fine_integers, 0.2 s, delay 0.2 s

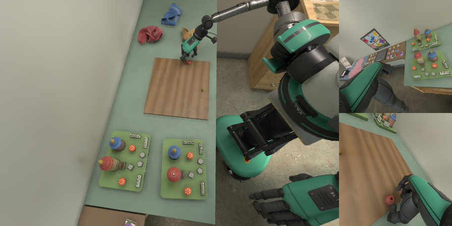R 304 -553 42, 0 0 -100, 99 11 0, 24, tips 16 20 106, 16 74 108, 6 44 74, -10 40 66, -21 39 60. L 438 152 361, 0 0 -100, -100 0 0, 96, tips 15 12 123, 21 -106 124, 4 -106 125, -13 -107 122, -28 -104 102. Base. Camera 655 30 797, -12 -37 -92, -92 39 -3
30383,-55301,4205,-20968,-23345,-25,2399,1620,1958,10596,1649,7352,10794,614,4361,7394,-988,4023,6578,-2148,3895,5958,43833,15237,36114,22215,-22211,-9,9600,1508,1200,12309,2109,-10567,12423,400,-10621,12529,-1253,-10689,12155,-2814,-10438,10221,0,0,0

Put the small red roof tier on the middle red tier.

30318,-55322,3790,-21031,-23296,7,2403,1629,1939,10595,1651,7353,10799,615,4362,7404,-991,4040,6575,-2128,3977,5871,43849,15269,36097,22211,-22209,-14,9600,1508,1199,12309,2109,-10567,12423,400,-10621,12529,-1253,-10689,12155,-2814,-10438,10221,5,6,0
